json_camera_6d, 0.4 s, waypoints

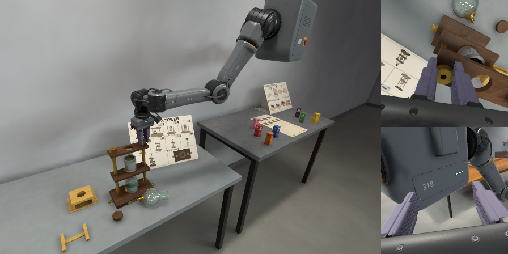R 398 -559 1245, 10 34 -94, -99 -4 -12, 81. L -221 64 921, -5 90 42, -64 30 -71, 24. Base. Camera 757, 5 -90 -42
{"right": {"position": [0.398, -0.559, 1.245], "rotation": [0.081, -0.941, -0.329, -0.992, -0.044, -0.119], "gripper": 0.081}, "left": {"position": [-0.221, 0.064, 0.921], "rotation": [0.769, 0.309, -0.559, -0.636, 0.297, -0.712], "gripper": 0.024}, "base": [0.000, 0.000, 0.000]}

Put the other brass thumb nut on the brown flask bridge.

{"right": {"position": [0.398, -0.559, 1.245], "rotation": [0.082, -0.941, -0.329, -0.992, -0.044, -0.119], "gripper": 0.081}, "left": {"position": [-0.228, 0.066, 0.919], "rotation": [0.004, 0.426, -0.905, -0.999, -0.046, -0.027], "gripper": 0.000}, "base": [0.000, 0.000, 0.000]}
